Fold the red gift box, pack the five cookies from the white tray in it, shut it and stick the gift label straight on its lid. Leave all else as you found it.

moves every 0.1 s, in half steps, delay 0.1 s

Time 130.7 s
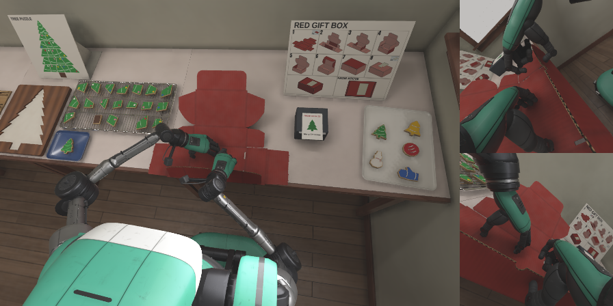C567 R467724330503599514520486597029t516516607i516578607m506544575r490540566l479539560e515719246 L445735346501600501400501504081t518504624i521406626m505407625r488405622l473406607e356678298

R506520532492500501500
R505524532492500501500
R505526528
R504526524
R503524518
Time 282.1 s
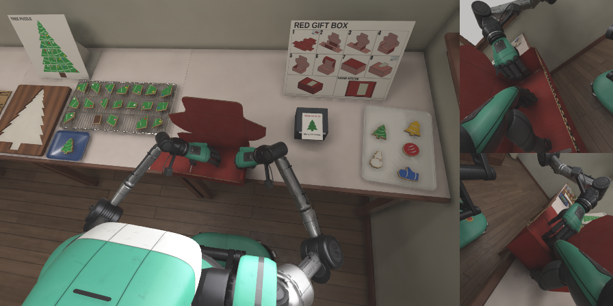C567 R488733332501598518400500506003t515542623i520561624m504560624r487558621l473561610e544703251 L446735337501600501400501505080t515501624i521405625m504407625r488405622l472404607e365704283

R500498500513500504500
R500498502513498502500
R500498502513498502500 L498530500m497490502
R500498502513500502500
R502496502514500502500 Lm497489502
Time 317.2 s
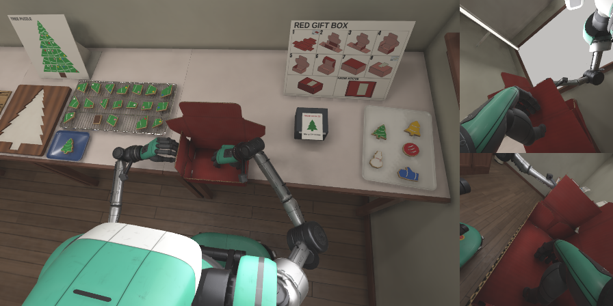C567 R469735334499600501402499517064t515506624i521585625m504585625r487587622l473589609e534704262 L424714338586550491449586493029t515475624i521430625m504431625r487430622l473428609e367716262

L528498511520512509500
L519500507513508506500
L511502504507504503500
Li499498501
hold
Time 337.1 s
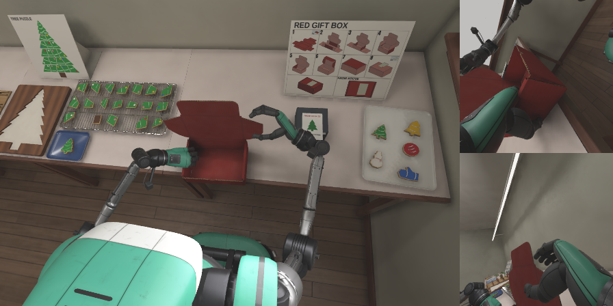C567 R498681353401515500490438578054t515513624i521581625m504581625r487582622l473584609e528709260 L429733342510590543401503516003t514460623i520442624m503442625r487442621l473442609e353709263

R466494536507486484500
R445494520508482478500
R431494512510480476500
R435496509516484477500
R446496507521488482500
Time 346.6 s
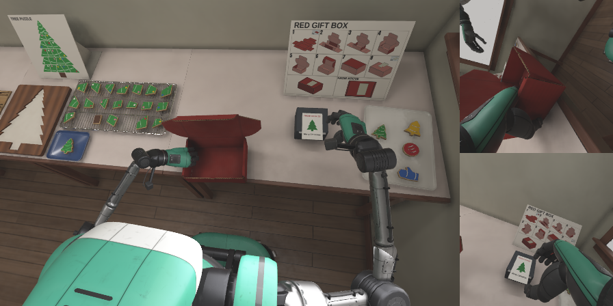C567 R558680339476594524526482595054t515512625i521581625m504581625r487582622l473584609e569675228 L429734342510590543401503516003t514460623i520441624m503442625r487443621l473442609e353709263

R545520500479522485500
R545522500479522485500
R545524500479524485500
R543524501481524485500
R541524501481522485500
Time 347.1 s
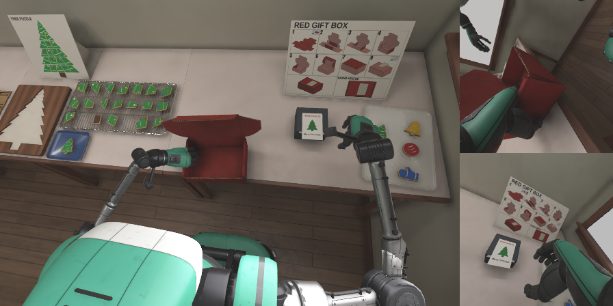C567 R571686338492599510545495589054t515512625i521581625m504581625r487582622l473584609e571668232 L429734342510590543401503516003t514460623i520441624m503442625r487443621l473442609e353709263

R531522503484516489500
R521516504490510492500
R511510502495506495500
R502504502
hold
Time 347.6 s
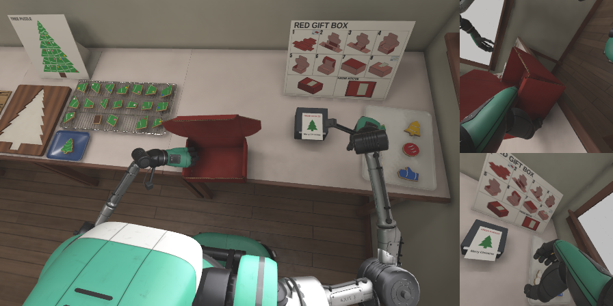C567 R577691337500600500554500584054t515512625i521581625m504581625r487582622l473584609e570669236 L429734342510590543401503516003t514460623i520441624m503442625r487443621l473442609e353709263

hold
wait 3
R499500504
hold
hold
hold
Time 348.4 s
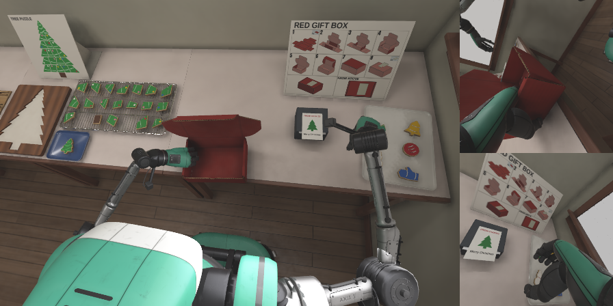C567 R577690338500600500554499584054t515512625i521581625m504581625r487582622l473584609e570669236 L429734342510590543401503516003t514460623i520441624m503442625r487443621l473442609e353709263

L498514500
L498506500
L498500500
L500496502
L505496503
L511496504
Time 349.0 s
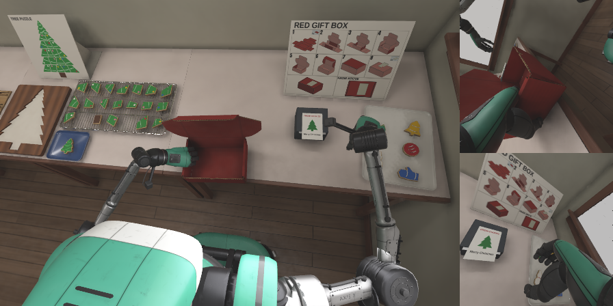C567 R577691338500600500554500584054t515512625i521581625m504581625r487582622l473584609e570669236 L430733342509590542401503516003t515460623i520441625m503442625r487443621l473442609e353709264

L519498505502502498500
L525498506
L530498507500502500500
L530498509
L530500507500502500500
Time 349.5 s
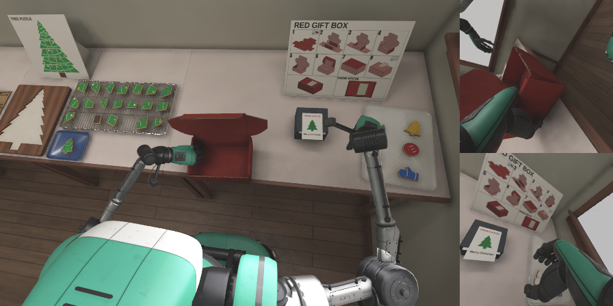C567 R577690338500600500554500584054t515512625i521581625m504581625r487582622l473584609e570669236 L435733344510590543402503517003t515460623i520441625m503442625r487443621l473442609e356709267

L530500507500502498500
L530498507t503475488i500513495m501508496r501503499l500501500
L530498507
L530500507500502500500
L528498509
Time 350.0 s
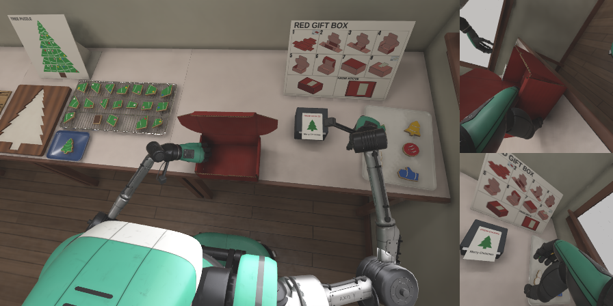C567 R577691338500600500554500584054t515512625i521581625m504581625r487582622l473584609e570669236 L444733346511590542402503519003t515460623i521441625m504442625r488443621l473443609e364710272

L528498509502502498500
L530498507502502498500
L530500507
L532498507500502500500
L530500507
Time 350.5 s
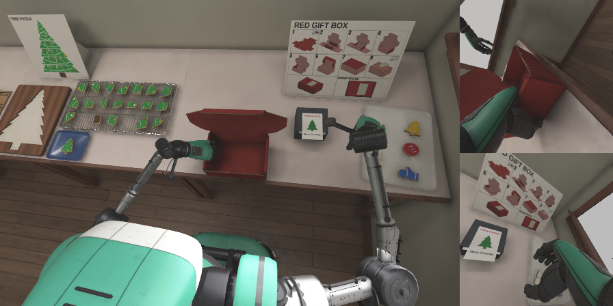C567 R577691338500600500554500584054t515512625i521581625m504581625r487582622l473584609e570669236 L452733348511590542402503520003t515460623i521441625m504442625r488443621l473443609e370710276

L530498507500502498500
L528500507500502498500
L528498507
L521498504
L514498502
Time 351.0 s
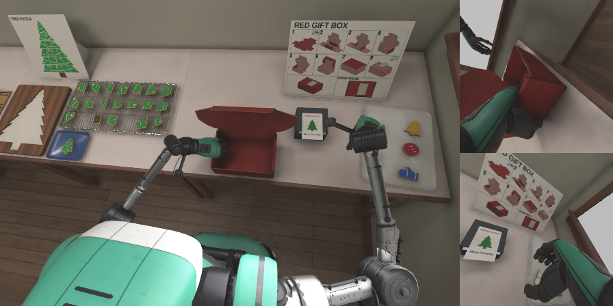C567 R577691338500600500554500584054t515512625i521581625m504581625r487582622l473584609e570669236 L459733350512590542402503522003t515460623i521441625m504442625r488443621l473443609e375710279

L506500501
hold
L500498500
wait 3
L500498498
L499496496
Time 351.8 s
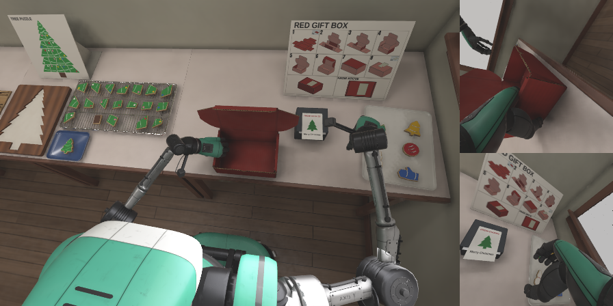C567 R577691338500600500554500584054t515512625i521581625m504581625r487582622l473584609e570669236 L460733350512590542402503522003t515460623i521441625m504442625r488443621l473443609e376710280

hold
hold
hold
L500502500
L500504500
L500504500
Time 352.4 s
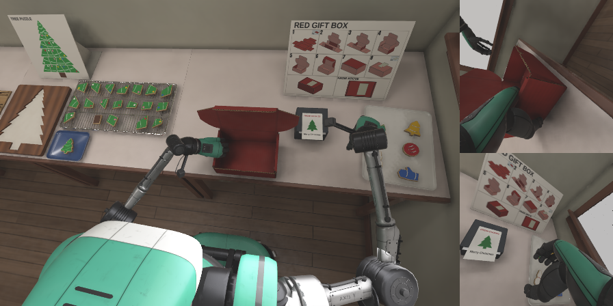C567 R577691338500600500554500584054t515512625i521581625m504581625r487582622l473584609e570669236 L460733350512590542402503522003t515460623i521441625m504442625r488443621l473443609e376710280

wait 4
L500502500
hold
hold
L500502500500502500500t501487495i499506498m500504498r500502499
Lt501500500i500501500m500501500r500501500
Lt500501500i500499500m500499500r500499500l500499500
Lt500501500i500498500m500498500r500498500l500498500
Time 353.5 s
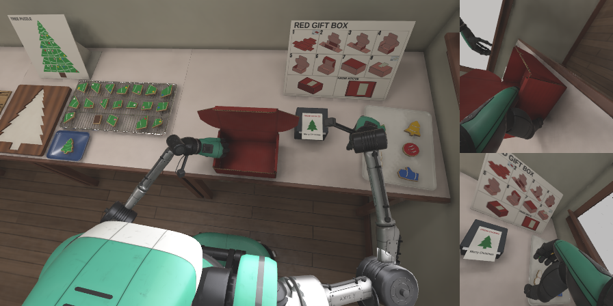C567 R577691338500600500554500584054t515512625i521581625m504581625r487582622l473584609e570669236 L460733350512590542403503522005t515461623i521441625m504442625r488443621l473443609e376710280

Lt500501500i500497500m500497500r500497500l500497500
Lt500502500i500497500m500497500r500496500l500496500
Lt500511500i500491500m500492500r500491500l499489500
Lt500515500i500488500m500489500r500489500l500489500
Lt500512501i500492501r500490500l500490500
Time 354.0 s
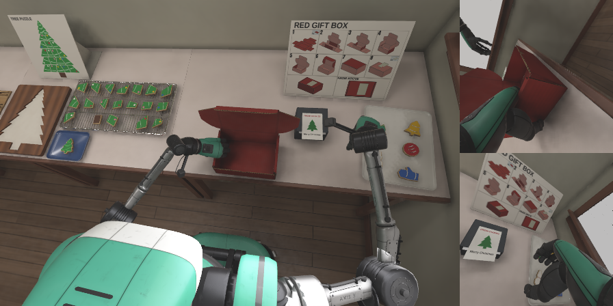C567 R577691338500600500554500584054t515512625i521581625m504581625r487582622l473584609e570669236 L460733350512590542403503522020t515469623i521433625m504435625r488435621l472434609e376710280

Ll500493500
Ll500496500
hold
L500492500
L500480500
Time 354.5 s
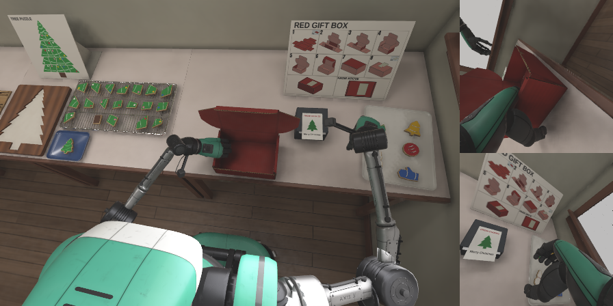C567 R577691338500600500554500584054t515512625i521581625m504581625r487582622l473584609e570669236 L460733350512590542403503522035t515478624i521428626m504428625r488427621l472425609e376710280

L500460500
L500440498
L495426497e505488517
L490420492
L483422487
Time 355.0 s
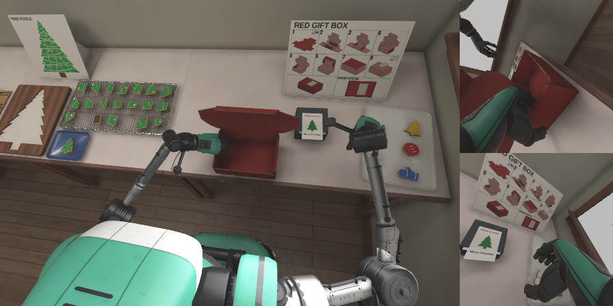C567 R577691338500600500554500584054t515512625i521581625m504581625r487582622l473584609e570669236 L460719350512590542403503522035t515478624i521428626m504428625r488427621l473425609e376707284

L475428484
L465440488498492498500
L462454492493482497500
L457466495489474496500
L451472496489470496500
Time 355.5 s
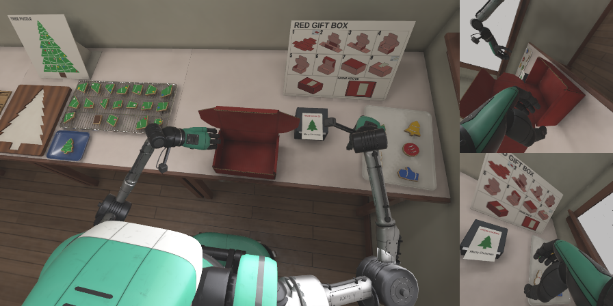C567 R577691338500600500554500584054t515512625i521581625m504581625r487582622l473584609e570669236 L452703346510591541401505514035t515478624i521428626m504428625r488427621l473425609e371704285

L445474497489470496500
L439478498489470496500
L437480501489470498500
L437482501489470498500
L437486501489470496500e479504483
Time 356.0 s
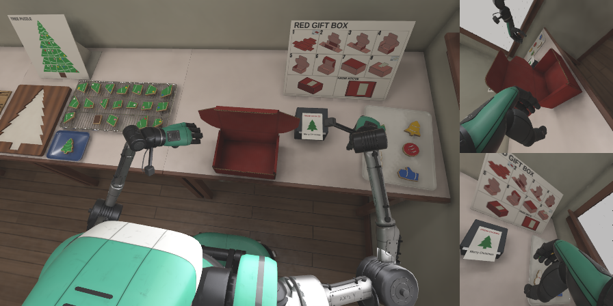C567 R577691338500600500554500584054t515512625i521581625m504581625r487582622l473584609e570669236 L436697346504594533402509485035t515478624i521428626m504428625r488427621l473425609e364704281

L439490498489470496500
L437494501487470496500
L436496503487470498500
L434498503489470498500
L434498505489468498500
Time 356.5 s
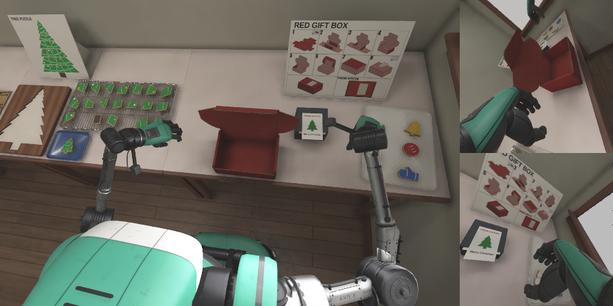C567 R577691338500600500554500584054t515512625i521581625m504581625r487582622l473584609e570670236 L419696346499597524410510458035t515478624i521428626m504428625r488427621l473425609e357705276

L433498510489468496500
L429498514489470496500e486498488
L428498517489470496500
L430498518489470498500
L428498521489470498500
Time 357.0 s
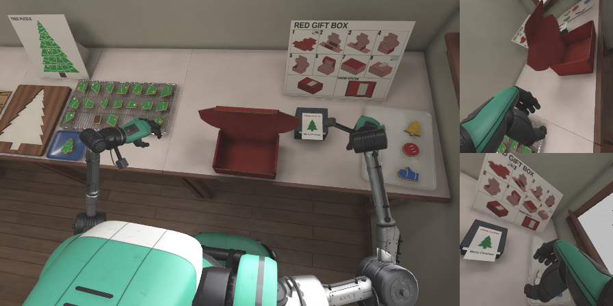C567 R577691338500600500554500584054t515512625i521581625m504581625r487582622l473584609e570670236 L400695349498599513426508433035t515478624i521428626m504428625r488427621l473425609e353704273

L427496521489470496500
L427496521489470496500
L425494521489470498500
L434496520491474497500
L452500515494480499500
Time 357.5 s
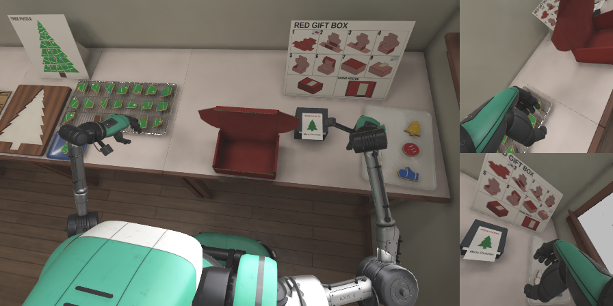C567 R577691338500600500554500584054t515512625i521581625m504581625r487582622l473584609e570670236 L381694354500600503447502415035t515478624i521428626m504428625r488427621l473425609e349701273

L471500509496488499500
hold
L498500500
hold
hold
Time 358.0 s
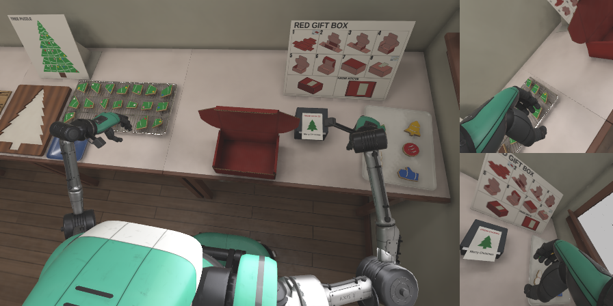C567 R577691338500600500554500584054t515512625i521581625m504581625r487582622l473584609e570670236 L375695356501600500454500411035t515478624i521428626m504428625r488427621l473425609e348700273

B502497500
B506488500
B513475500
B519463500
B524453500
